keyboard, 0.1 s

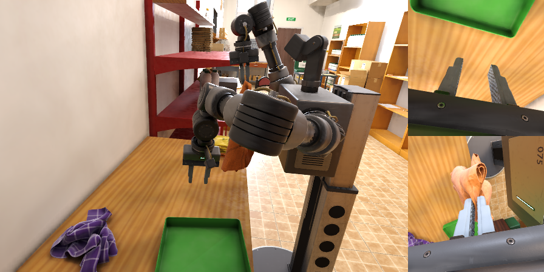R 175 140 1003, 17 99 -2, 98 -17 -12, 7. L -1 418 694, -7 98 20, -100 -6 -6, 40. Base. Camera 1414, 2 36 93, 100 -4 0

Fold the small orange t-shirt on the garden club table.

-
